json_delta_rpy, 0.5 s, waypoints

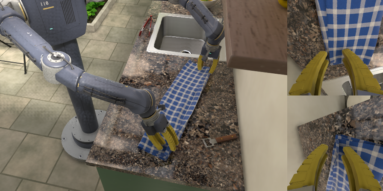R 872 77 32, 51 20 -83, -73 -40 -55, 43. L 618 571 25, 0 -1 -100, -88 -47 0, 43. Camera 1191 -277 837, -55 40 -73, 59 81 0

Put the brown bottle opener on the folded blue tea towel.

{"right": {"position": {"x": -0.2, "y": -1.1, "z": 48.3}, "rotation": {"roll": -0.4, "pitch": 0.6, "yaw": 0.0}, "grip": 0.38}, "left": {"position": {"x": 13.4, "y": -16.8, "z": 49.1}, "rotation": {"roll": 0.5, "pitch": -1.0, "yaw": -10.6}, "grip": 0.34}}
